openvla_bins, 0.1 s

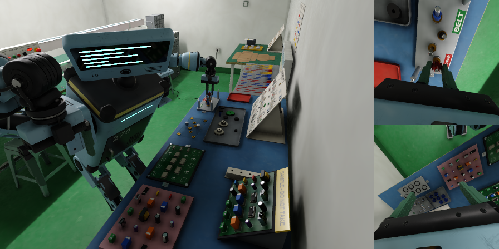R -272 89 524, 2 86 51, 58 -42 69, 110. L 154 -216 1576, 2 86 50, -93 -17 33, 26. Base. Camera 682, -2 -86 -51

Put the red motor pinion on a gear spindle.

128 128 128 128 128 128 255 128 130 129 128 128 128 1 128 128 128
